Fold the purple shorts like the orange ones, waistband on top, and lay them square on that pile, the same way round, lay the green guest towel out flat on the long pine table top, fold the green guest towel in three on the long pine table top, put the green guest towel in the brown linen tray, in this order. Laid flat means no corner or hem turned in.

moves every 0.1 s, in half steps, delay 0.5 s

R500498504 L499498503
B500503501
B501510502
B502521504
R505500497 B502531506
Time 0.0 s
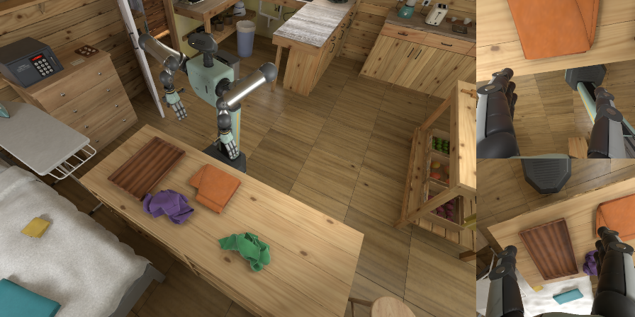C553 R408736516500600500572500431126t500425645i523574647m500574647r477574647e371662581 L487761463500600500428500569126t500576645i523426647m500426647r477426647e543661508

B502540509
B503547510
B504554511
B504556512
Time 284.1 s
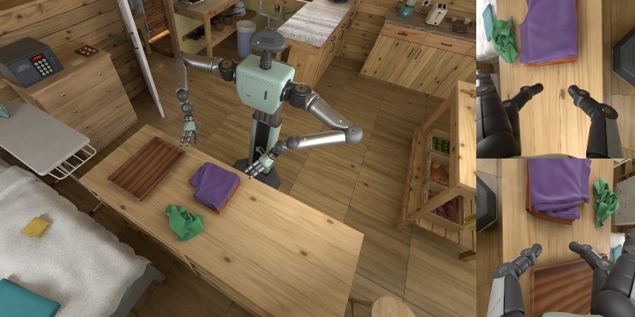C553 R431782489511581442466448422044t500468645i523602629m500530647r477603629e411699603 L532781434442580483554553566040t500530645i523399631m500472646r477398629e646700437

R482484455504480520500 L514468467483526491500e497482499
R483484452503480521500 L514470467483526491500
R483484452504480520500 L513470470483526489500
R483486452505480522500 L512470473483526489500
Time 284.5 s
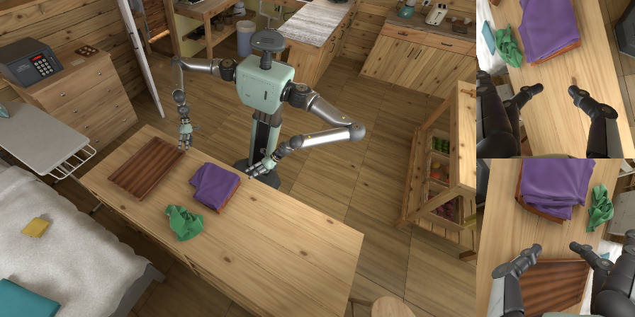C553 R427777479508584446487447416045t500468645i523602629m500530647r477603629e407700591 L536775425445582484569555546040t500530645i523399631m500472646r477398629e648697439

R483490452504480520500 L510468472483526489500
R484492450504480520500 L510468472484526488500
R483494448503480521500 L508468473485526490500
R484498450503478521500 L509468475484526495500
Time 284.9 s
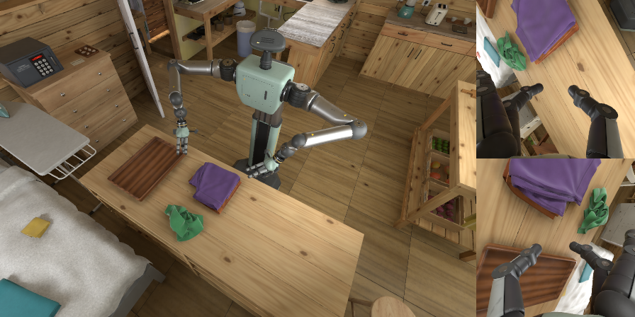C553 R422774469503586449508449414045t500468645i523602629m500530647r477603629e405699579 L539768418448584485581554524040t500530645i523399631m500472646r477398629e649693440

R484500450504476520500 L511468478482526501500
R484500447504474520500 L512468480481526503500
R485498444502474520500e510488440 L508466477482526505500
R485498444502474520500 L506468478482524505500e511498512
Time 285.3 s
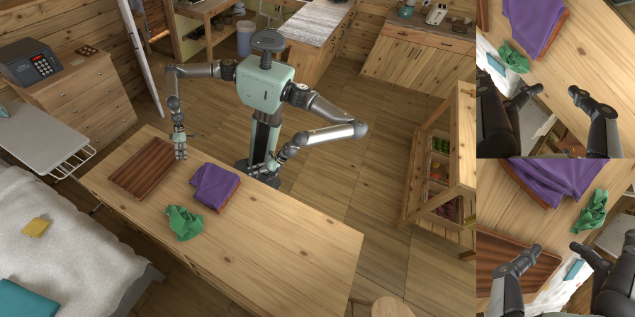C553 R418772457497588453529455415045t500468645i523602629m500530647r477603629e404698565 L541761411452586484587549501040t500530645i523399631m500472646r477398629e648691439

R485498444502474520500 L505468481482526505500
R486498442502474520500 L504466479482526505500
R486504442504474520500 L503470480484526504500
R484502438503474521500 L503468480482526505500
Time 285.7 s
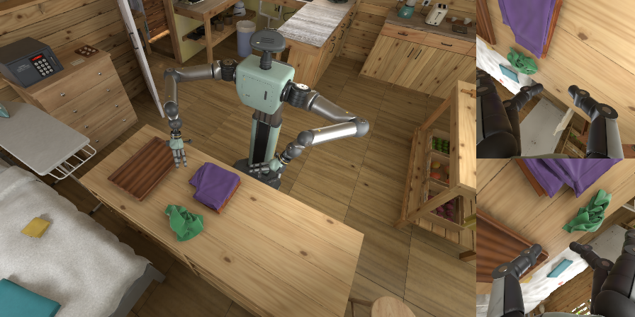C553 R414772445492589455550464421045t500468645i523602629m500530647r477603629e405698552 L543755406448584483585548477040t500530645i523399631m500472646r477398629e650690441

R484504438502476520500 L504468482482526505500
R485504440502474520500 L505468484482526505500
R486504442503474521500 L504468486482524505500
R485506440503474521500 L501466486482524505500
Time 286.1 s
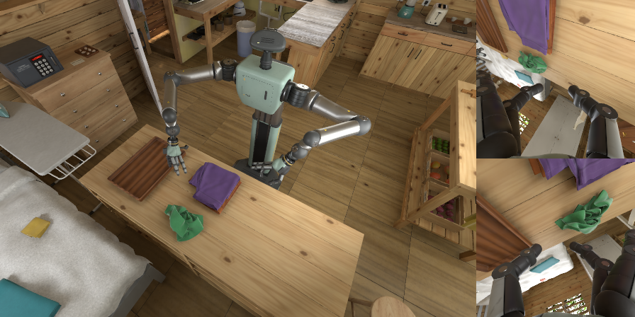C553 R410772432489588455570474433045t500468645i523602629m500530647r477603629e408695540 L543748401442579483576547455040t500530645i523399631m500472646r477398629e653690444

R486508442503476519500 L499466487484526504500
R487508452502480515500 L498474492487520505500
R491504464500486512500 L498482497490514503500
R495500482499492507500 L498488501494508501500
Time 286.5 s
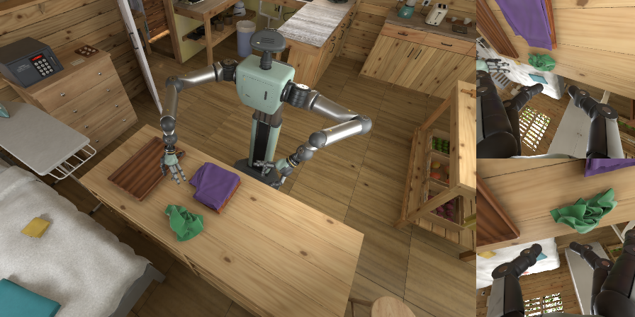C553 R406774418485588455584488448045t500468645i523602629m500530647r477603629e413694526 L544741396435575485564542435040t500530645i523399631m500472646r477398629e655690446

hold
hold
hold
hold
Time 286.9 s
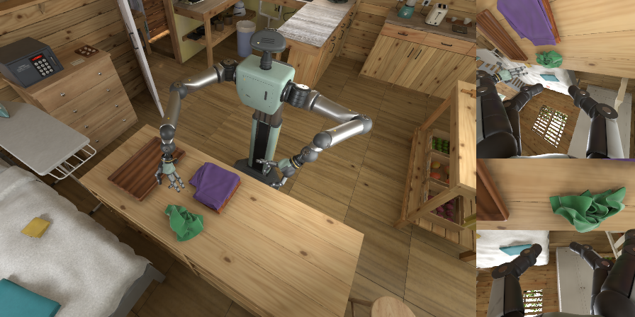C553 R403776406481587454593500462045t500468645i523602629m500530647r477603629e421695513 L544736393430571488550536422040t500530645i523399631m500472646r477398629e655690446

hold
R500500504
R498500505
R497500506 L498498505
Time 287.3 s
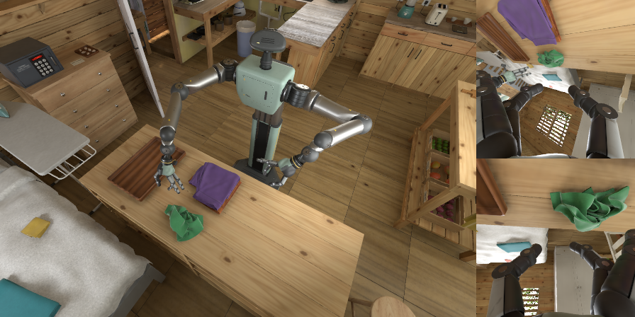C553 R403776405481586453593502465045t500468645i523602629m500530647r477603629e423695511 L544734393430571489548535420040t500530645i523399631m500472646r477398629e655690446

hold
hold
L499498503
R502502503 L499502503
R502512503e507512492 L499512503e495510496
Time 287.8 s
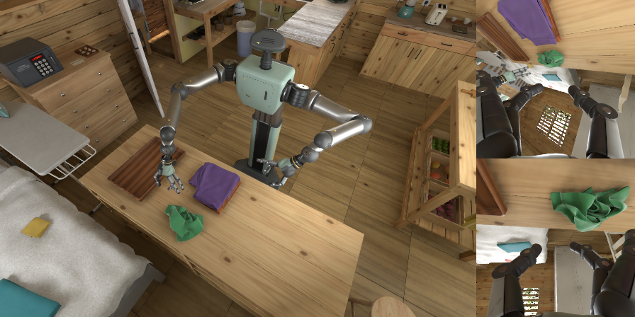C553 R403776405481586453593502464045t500468645i523602629m500530647r477603629e423695511 L544735393430571489549535420040t500530645i523399631m500472646r477398629e655690446

R499526503e507528492 L499526503e495524496
R499540503e507542492 L499538503e495534496
R499540503e505542493 L499540503e495536496
R499536503e506538494 L500536504e496534497
R498532505e506536494 L500532504e496532497
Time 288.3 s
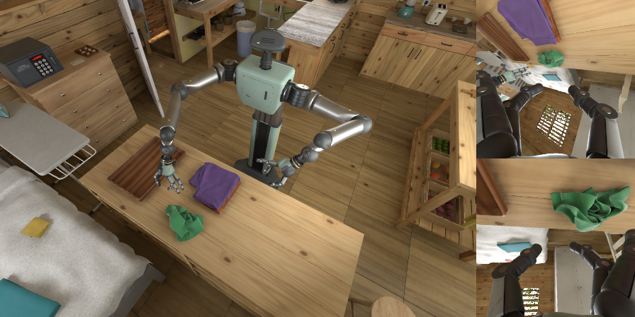C553 R403776405481586453593502464045t500468645i523602629m500530647r477603629e423695511 L544735393430571489549535420040t500530645i523399631m500472646r477398629e655690446

R500528504e504534495 L498526505e495528496
R500528504e506534494 L499526503e495530496
R500534504e505538493 L499532503e495534496
R499536503e506540494 L499538503e495536496
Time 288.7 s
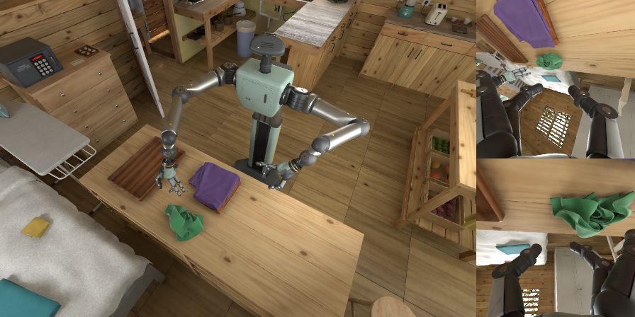C553 R403784405481586454593502464045t500468645i523602629m500530647r477603629e424702511 L544743393430571489549535420040t500530645i523399631m500472646r477398629e655697446

R499532503e506538494 L499532503e495536496
R499532503e506538494 L499530503e495534496
R500532504e503536494 L500532504e495534496
R500532504e503536494 L500532504e495534496
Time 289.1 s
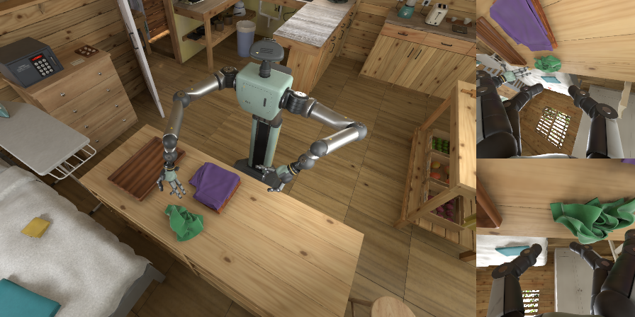C553 R403791405481586453593502464045t500468645i523602629m500530647r477603629e424709511 L544750393430570489549535420040t500530645i523399631m500472646r477398629e655704446

R500528504e503534494 L499528503e495532496
R499522503e504532495 L499522503e493532495
R499510503
hold
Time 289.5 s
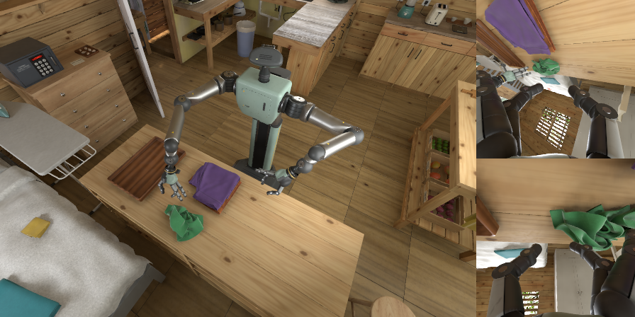C553 R403799405481586453593502464045t500468645i523602629m500530647r477603629e424717511 L544758393430571489549535420040t500530645i523399631m500472646r477398629e655712446

hold
hold
hold
R499506498
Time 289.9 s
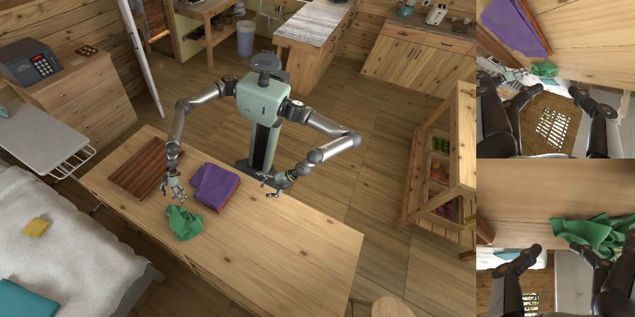C553 R403806405480586454593502464045t500468645i523602629m500530647r477603629e423724511 L544765393430571489549535420040t500530645i523399631m500472646r477398629e655719446

R497514495502500499500
R494522490503498496500
R495530487
R494534490502498499500
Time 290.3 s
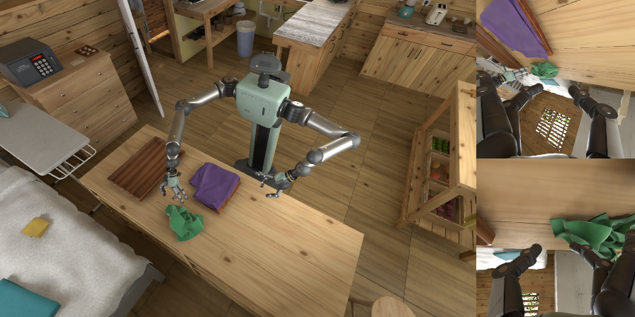C553 R403806405480586453593502464045t500468645i523602629m500530647r477603629e423724511 L544765393430571489549535420040t500530645i523399631m500472646r477398629e655720446

R492532490503498498500
R491534489503498496500
R493534488501498497500
R495536491
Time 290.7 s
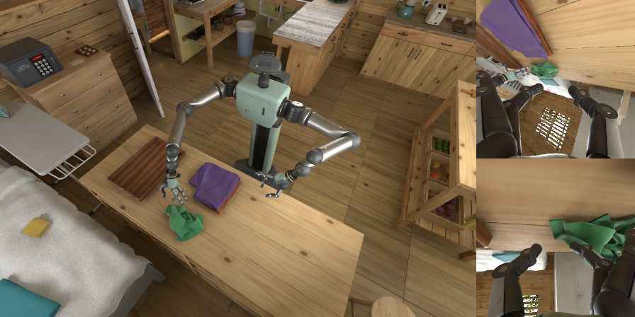C553 R402809403482587454594501465045t500468645i523602629m500530647r477603629e426726508 L544765393430571489549535420040t500530645i523399631m500472646r477398629e655720446

R495532496
R497526499e552536471
R498518501e545530477
hold
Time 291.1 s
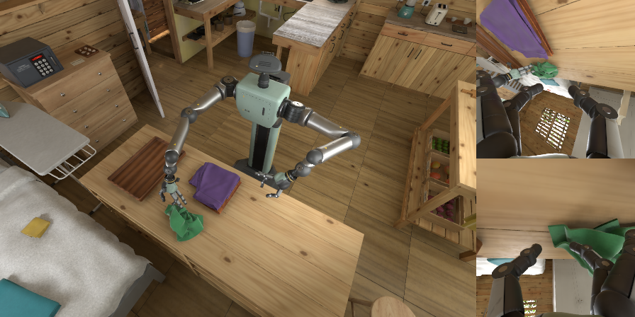C553 R400817400484588456594500466045t500468645i523602629m500530647r477603629e433732501 L544765393430571489549535420040t500530645i523399631m500472646r477398629e655720446

hold
L497498504
hold
Rt500501500
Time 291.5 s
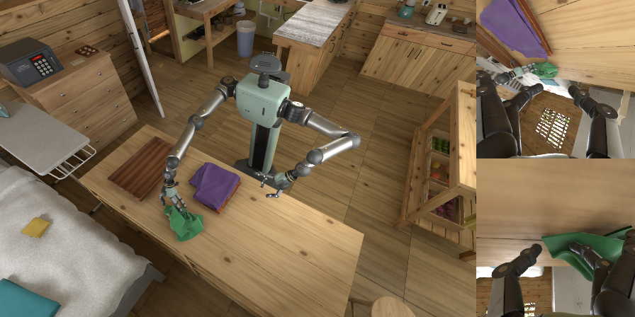C553 R399824397485589456594499467045t500468645i523602629m500530647r477603629e444739495 L544765393430571489549535420040t500530645i523399631m500472646r477398629e655720446

Rt500504500m500496500
Rt500505500m500495500
R501500506t500505500
Rt500505500m500495500
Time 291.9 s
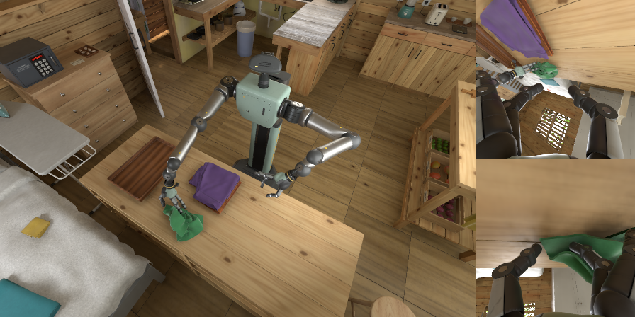C553 R399825397485588456594499467045t500468645i523602629m500530646r477603629e446741493 L544765393430571489549535420040t500530645i523399631m500472646r477398629e655720446

Rt500505500m500495500
Rt500505500
Rt500505500m500495500
Rt500505500m500495500
Rt500505500
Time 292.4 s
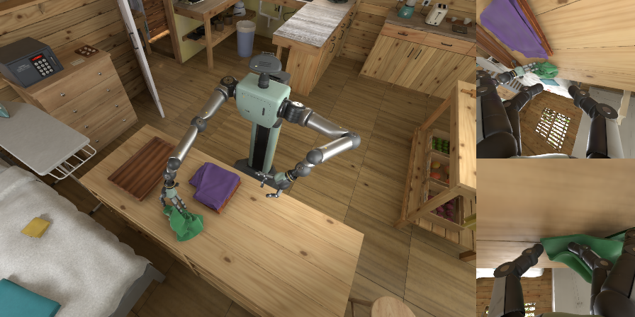C553 R399825397485588456594499467038t500472645i523602629m500527646r477603629e447741493 L544765393430571489549535420040t500530645i523399631m500472646r477398629e655720446

Rt500505500m500495500
Rt500505500m500495500
Rt500505500m500495500
Rt500505500m500495500
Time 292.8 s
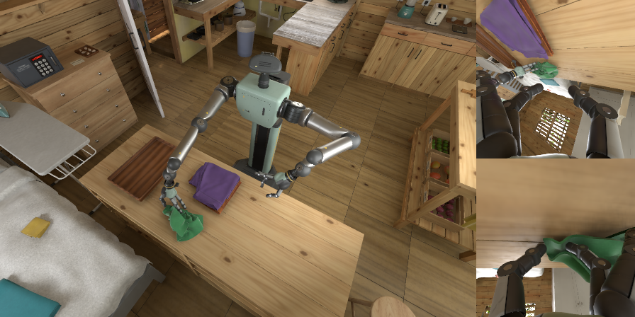C553 R399825397485588456594499467029t500477645i523602629m500524646r477603629e447741493 L544765393430571489549535420040t500530645i523399631m500472646r477398629e655720446

Rt500505500m500495500
Rt500505500m500495500
Rt500505500m500495500
Rt500505500m500495500
